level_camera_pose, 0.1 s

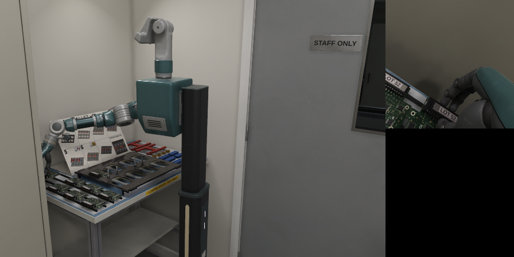R -688 604 1412, -1 100 1, -56 0 -83, 16, tips 15 31 124, 24 62 125, 6 62 125, -9 40 58, -21 40 53. Base. Camera 669, 1 26 97, 100 -2 0
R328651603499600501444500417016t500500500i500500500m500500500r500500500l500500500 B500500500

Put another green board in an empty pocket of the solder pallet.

R340650605500600500444500417001t502517495i499493497m500493497r499501499l500501498
